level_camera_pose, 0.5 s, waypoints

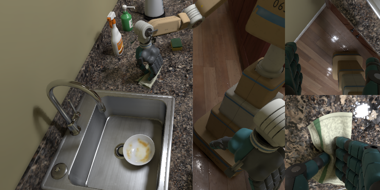R -19 749 794, 5 100 -3, 91 -6 -42, 13, tips 0 -20 179, 43 19 183, 14 19 183, -14 19 183, -43 19 183. L 253 613 199, 0 100 0, -58 0 82, 156, tips 0 97 180, 43 -93 183, 14 -93 183, -14 -93 183, -43 -93 183. Camera 1650, -6 77 64, 100 8 0
R495687448505600497591494458013t500500500i500500500m500500500r500500500l500500500 L563653300500600500442500582156t500500500i500500500m500500500r500500500l500500500

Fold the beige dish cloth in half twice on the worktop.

R496688448506600497590493458032t500488501i500509501m500509501r500509501l500509501
